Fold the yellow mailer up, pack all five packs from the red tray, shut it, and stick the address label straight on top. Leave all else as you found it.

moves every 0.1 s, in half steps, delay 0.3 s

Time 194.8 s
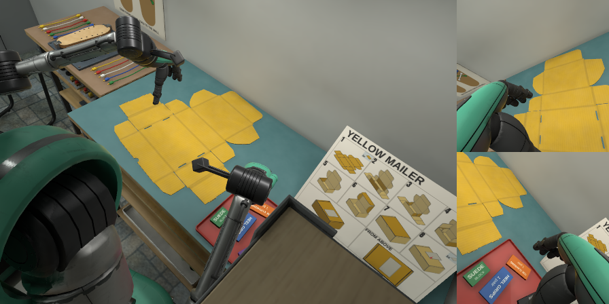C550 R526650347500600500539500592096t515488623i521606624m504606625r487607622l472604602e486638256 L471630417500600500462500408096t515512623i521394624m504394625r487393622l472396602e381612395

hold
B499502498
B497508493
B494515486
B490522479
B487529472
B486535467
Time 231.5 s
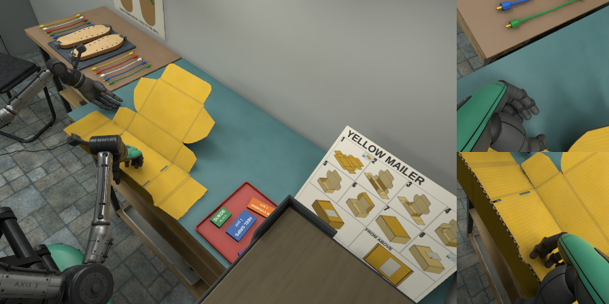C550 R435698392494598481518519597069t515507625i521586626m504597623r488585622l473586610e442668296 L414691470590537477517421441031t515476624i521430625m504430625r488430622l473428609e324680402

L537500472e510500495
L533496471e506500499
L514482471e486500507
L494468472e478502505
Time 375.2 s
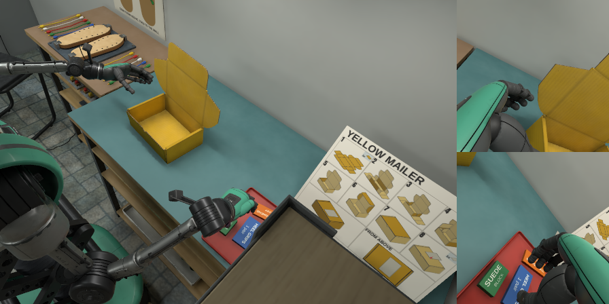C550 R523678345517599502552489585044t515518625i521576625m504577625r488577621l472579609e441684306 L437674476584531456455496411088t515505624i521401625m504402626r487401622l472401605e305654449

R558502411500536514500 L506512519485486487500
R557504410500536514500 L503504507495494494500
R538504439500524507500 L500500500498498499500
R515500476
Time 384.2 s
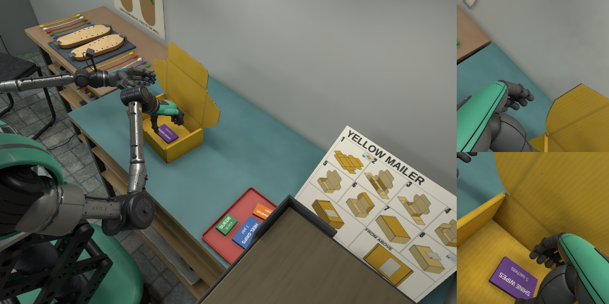C550 R463687440502600499568500574063t515507624i521586626m504585625r487586622l472588609e455673344 L439677482594510466468485407088t515505624i521401625m504402626r487401622l472401605e310667440

R555490409
R556500407497496500500
R559502407e520492403
R561502411500498500500e515486403
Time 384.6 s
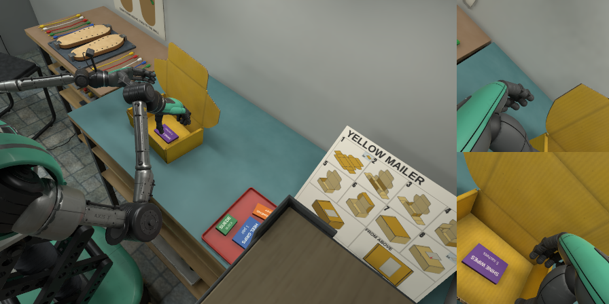C550 R471676425502600499567499575063t515507624i521586626m504585625r487586622l472588609e461672334 L439677482594510466468485407088t515505624i521401625m504402626r487401622l472401605e310667441

R562502416500498500500
R560502415499496502500
R557502410
R553504408500496500500
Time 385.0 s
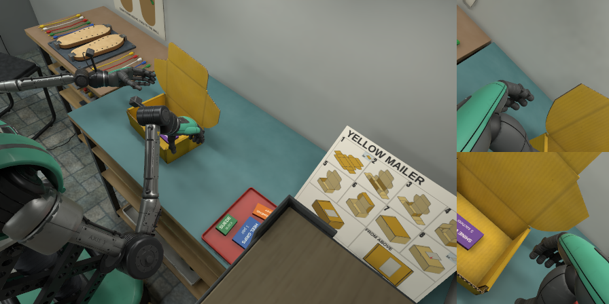C550 R484676405502600499565499576063t515507624i521586626m504585625r487586622l472588609e465671313 L439677482594510466468485407088t515505624i521401625m504402626r487401622l472401605e310667441

R550506406
R552508407500498500500
R555510409498496499500e462496443
R556508407498496499500e460502457
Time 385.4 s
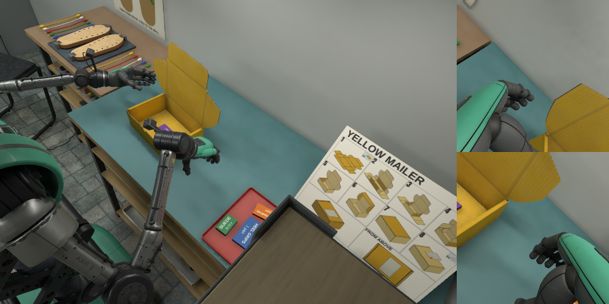C550 R494676388501600499563500578063t515507624i521586626m504585625r487586622l472588609e463667293 L439677482594510466468485407088t515505624i521401625m504402626r487401622l472401605e310667441

R554506403499498502500
R552504402499498502500
R551502404498496499500
R538502426
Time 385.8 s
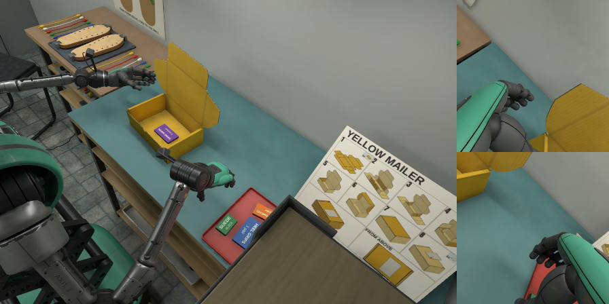C550 R507678365502600500560499580063t515507624i521586626m504585625r487586622l472588609e454665280 L439677482594510466468485407088t515505624i521401625m504402626r487401622l472401605e310667440

R518502464
hold
hold
hold
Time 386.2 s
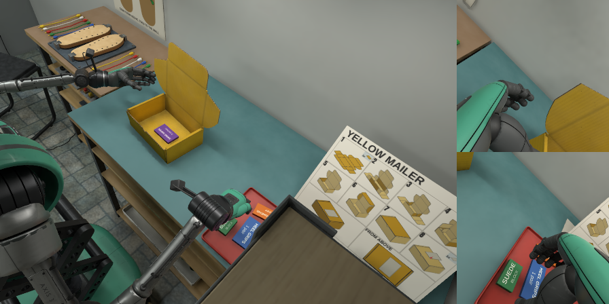C550 R517679346502600500559499581063t515507624i521586626m504585625r487586622l472588609e448666274 L439677482594510466468485407088t515505624i521401625m504402626r487401622l472401605e310667440

hold
R504532525t500498500i500503500m500503500r500503500l500503499
R508564547t500496500i500505500m500505500r500505500l500504499
R507578542
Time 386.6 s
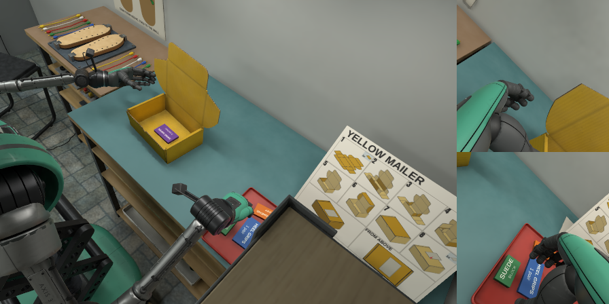C550 R518679345502600499559500581063t515507624i521586626m504585625r487586622l472588609e448666274 L439677482594510466468485407088t515505624i521401625m504402626r487401622l472401605e310667440

R507574525
R503560510502500501500
R500544500
R498524499
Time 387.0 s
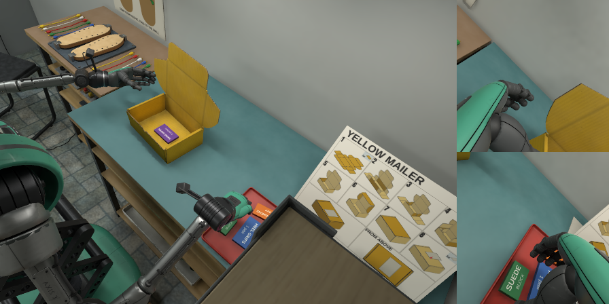C550 R519688351502600499559500581069t515505624i521589626m504589625r487590622l472592608e448667276 L439677482594510466468485407088t515505624i521401625m504402626r487401622l472401605e310667440

hold
R500502500
hold
Rt500503500i500499500m500497500r500498500l500495501
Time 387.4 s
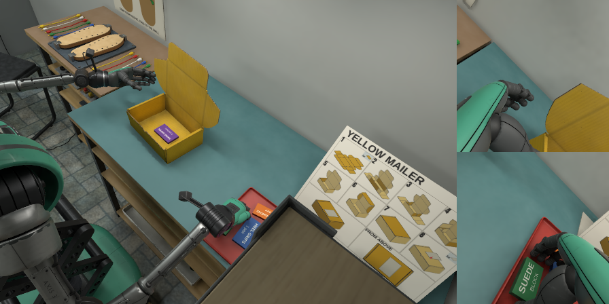C550 R520700353501600500559500581072t515504624i521590626m504590625r487591622l472592608e446669277 L439677482594510466468485407088t515505624i521401625m504402626r487401622l472401605e310667440

Rt500505500i500497500m500495500r500495500l500493501
Rt500505500l500494501
Rt500505500i500497500m500495500r500495500l500495500
Rt500505500i500497500m500495500r500495500l500495500
Ri500496500m500495500r500495500
Rt500505500m500495500r500495500l500496500
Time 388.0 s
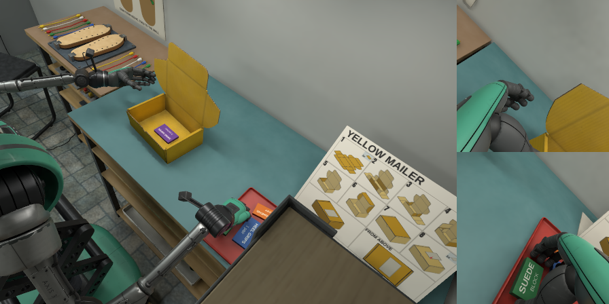C550 R520700353501600500559499581066t515507624i521589626m504586625r487587622l472585609e446669277 L439677482594510466468485407088t515505624i521401625m504402626r487401622l472401605e310667440

Rt501500500i500496500m499500500r500495500l500496500
Ri500496500m500501500r500495500l500496500
Ri500496500r500495500l500496500
Ri500496500r500495500l500495500
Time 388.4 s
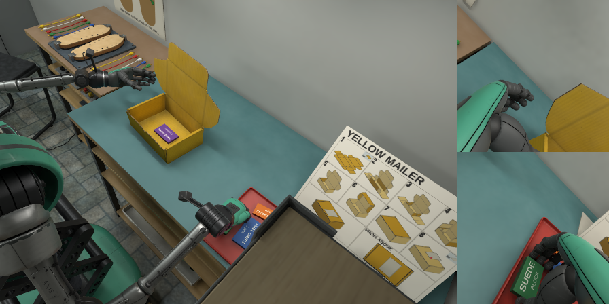C550 R520700353501600500559500581060t515510624i521586626m504582625r487581622l472580609e446669277 L439677482594510466468485407088t515505624i521401625m504402626r487401622l472401605e310667440

R500494497i500496500r500495500l500495500
R500482497i500495500r500494500l500495500
R501456496t500503500i500500499r500504500l500507500
R498438496t500508500i500499500m500498500
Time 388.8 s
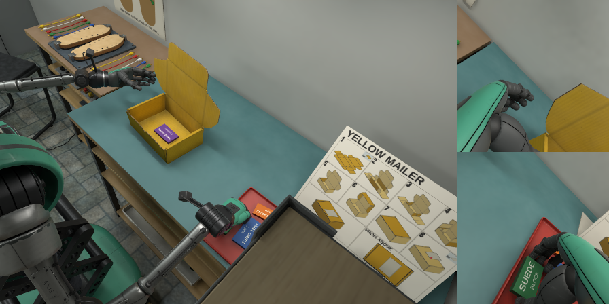C550 R520700353501600500559499581059t515509624i521584626m504583625r487575622l472574609e446669277 L439677482594510466468485407088t515505624i521401625m504402626r487401622l472401605e310667440

R498454496t500513500i500497500m500497500
Rt500513499i500494500
Rt500510499i500493499m500496499
Rt500511499i500490499m500494499r500499500l501499500
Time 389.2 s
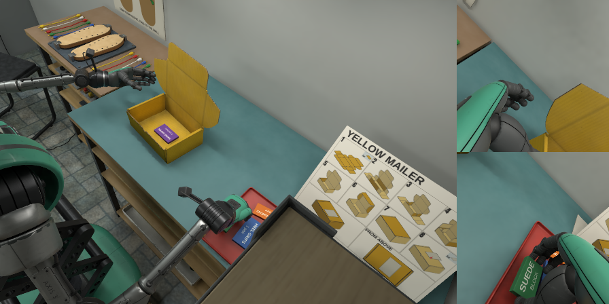C550 R519692352501600500559500581058t515510624i521583625m504583625r487575622l472577610e448667276 L439677482594510466468485407088t515505624i521401625m504402626r487401622l472401605e310667440

R498494506
R483464527500502500500t501512499i500492500
R465438553
R453440570498502499500
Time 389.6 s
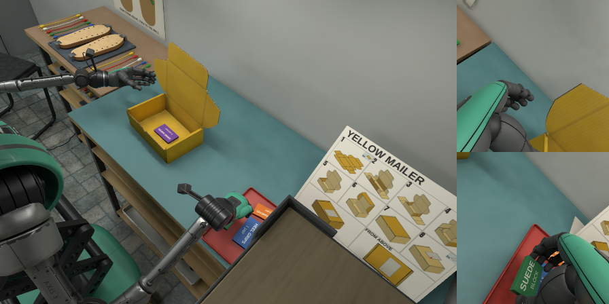C550 R519690352501600499559500581056t515512624i521582625m504583625r487577622l472579609e449667276 L439677482594510466468485407088t515505624i521401625m504402626r487401622l472401605e310667440

R450458577498504499500
R448478583500504500500
R446494587502504501500
R447500588502504501500e527510559
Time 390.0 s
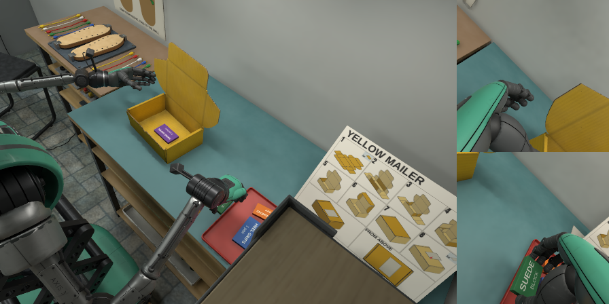C550 R513680362501600499560500580056t515512625i521582626m504582625r487576622l473578609e455665279 L439677482594510466468485407088t515505624i521401625m504402626r487401622l472401605e310667440

R447496588502504501500e523516571
R443490590500504500500
R439486589500504500500
R437490588
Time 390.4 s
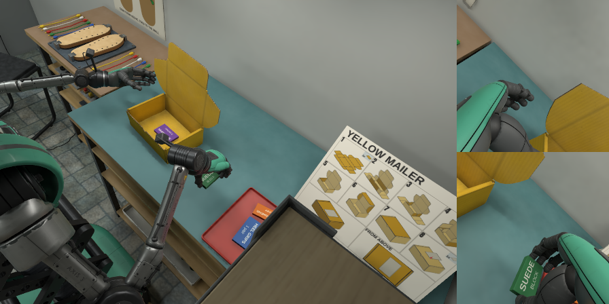C550 R503678378501600498562501578056t515512625i521582626m504582625r487576622l473578609e463665289 L439677482594510466468485407088t515505624i521401625m504402626r487401622l472401605e310667440

R437496588502502501500
R435500588
R432502589501502498500
R431504586501502498500
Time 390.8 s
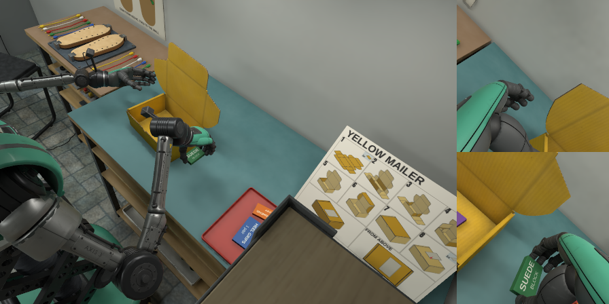C550 R489676400501600498565501576056t515512625i521582626m504582625r487576622l473578609e467668308 L439677482594510466468485407088t515505624i521401625m504402626r487401622l472401605e310667440

R431504583
R429504582
R431504583502502501500
R435510584
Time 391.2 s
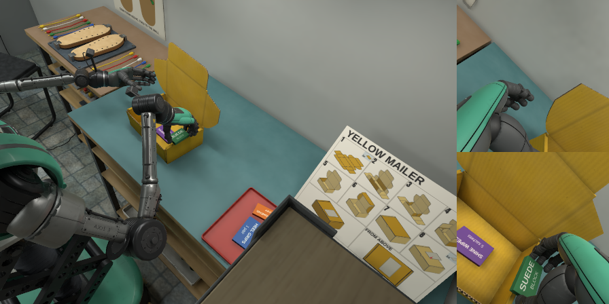C550 R475676419501600498566500575056t515512625i521582626m504582625r487576622l473578609e465670328 L439677482594510466468485407088t515505624i521401625m504402626r487401622l472401605e310667440

R441518583e487476567
R449534582e504462557
R458550576e492474549
R473572552e480500525
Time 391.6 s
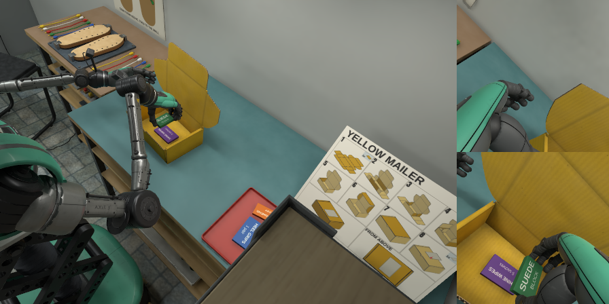C550 R461678437501600498567501574056t515512625i521582626m504582625r487576622l473578609e458670346 L439677482594510466468485407088t515505624i521401625m504402626r487401622l472401605e310667440

R489586526502502501500e480516501
R499574509
R502550501
R503526500
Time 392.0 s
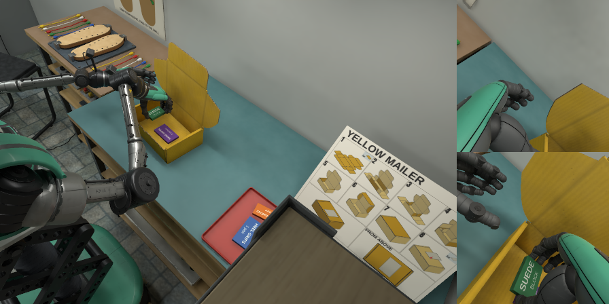C550 R452688453501600498567501574056t515512625i521582626m504582625r487576622l473578609e456665356 L439677482594510466468485407088t515505624i521401625m504402626r487401622l472401605e310667440

hold
hold
hold
hold
